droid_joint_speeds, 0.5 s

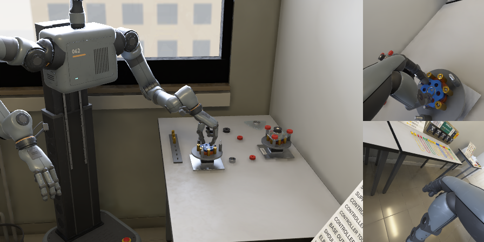R joints -10 116 -38 124 6 -14 102, 443 -405 158, 0 0 -100, 100 0 0, 96, tips 17 -13 122, 29 106 123, 6 107 125, -18 107 121. L joints -1 28 -18 113 -4 -82 59, 518 303 103, 0 -1 -100, -84 -54 0, 9, tips 17 -29 123, 25 -64 125, 6 -44 75, -13 -41 67. Torso joints 740. Base. Camera 1541 -895 883, -64 65 -40, 71 71 1

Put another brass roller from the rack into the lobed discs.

[0.01, 0.00, -0.01, 0.00, -0.01, 0.00, 0.01, 0.00, 0.000, 0.000, 0.000, 0.000, 0.000, 0.000, 0.000, 0.000, 0.000, 0.000, 0.000, 0.000, -0.28, 0.02, 0.07, 0.48, -0.08, -0.26, 0.01, 0.86, 0.000, 0.003, 0.001, 0.000, -0.002, 0.001, 0.000, 0.000, 0.000, 0.000, 0.000, 0.000, 0.000, 0.000, 0.000, 0.000]
